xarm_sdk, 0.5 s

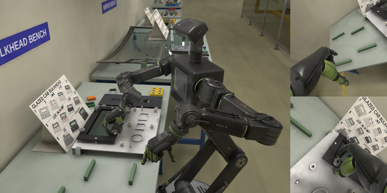R 471 25 86, 0 0 -100, 94 -33 0, 46, tips 15 16 125, 23 77 126, 6 77 125, -10 40 65, -21 40 58. L 376 443 194, 0 -1 -100, -98 18 0, 69, tips 15 11 123, 15 -103 125, 6 -43 74, -10 -40 66, -22 -39 60. Base. Camera 642 1200 846, -25 -87 -43, -96 28 -1
right.set_servo_cartesian([471.0, 24.9, 85.9, 179.8, -0.1, 70.5])
right.set_gripper_position(403)
right.move_thumb(15.1, 16.3, 124.5)
right.move_index(23.5, 76.6, 125.5)
right.move_middle(6.4, 77.0, 125.4)
right.move_ring(-10.1, 40.1, 64.7)
right.move_little(-21.4, 39.7, 58.4)
left.set_servo_cartesian([375.7, 442.6, 194.2, -179.8, -0.5, -100.1])
left.set_gripper_position(609)
left.move_thumb(15.3, 10.8, 123.4)
left.move_index(15.0, -102.6, 124.7)
left.move_middle(6.1, -43.3, 74.4)
left.move_ring(-9.8, -40.4, 66.3)
left.move_little(-21.5, -39.2, 59.5)
base.move(0.0, 0.0, 0.0)

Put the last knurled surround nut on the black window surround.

right.set_servo_cartesian([469.6, -15.3, 131.9, 180.0, 0.3, 72.9])
right.move_thumb(15.2, 15.9, 124.6)
right.move_index(23.4, 77.0, 125.5)
right.move_middle(6.4, 76.4, 125.4)
right.move_ring(-10.1, 40.2, 65.4)
right.move_little(-21.0, 39.3, 59.1)
left.set_servo_cartesian([375.6, 443.0, 194.0, -179.8, -0.5, -100.1])
left.set_gripper_position(608)
left.move_thumb(15.7, 10.3, 123.1)
left.move_index(14.9, -104.7, 124.5)
left.move_middle(6.1, -43.2, 74.9)
left.move_ring(-9.8, -40.4, 66.8)
left.move_little(-21.5, -39.0, 60.1)
base.move(0.1, 0.2, 0.0)
